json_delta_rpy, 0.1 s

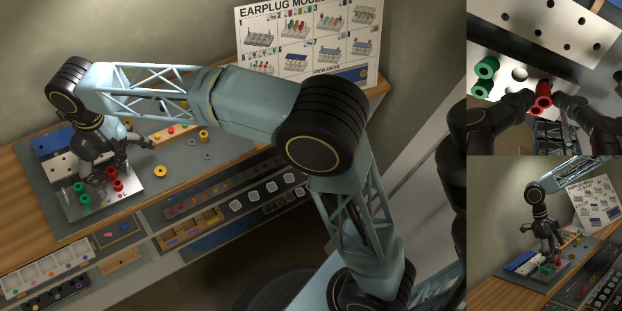R 668 208 72, -16 -4 -99, 10 -99 3, 18, tips 0 -22 176, 30 105 171, 0 19 178, -30 105 171. Camera 187 508 1108, 25 -44 -86, -74 -66 12

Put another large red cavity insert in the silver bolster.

{"arm": {"position": {"x": 1.2, "y": -1.3, "z": -0.7}, "grip": 0.02}}
